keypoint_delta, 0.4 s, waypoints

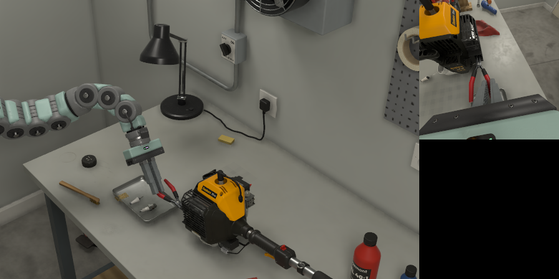R -164 1260 1493, 34 78 -52, -77 -9 -63, 9. Base. Camera 1379, 0 58 81, 100 1 0

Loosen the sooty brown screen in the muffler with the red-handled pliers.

R480506481529494526543506538 B500500500
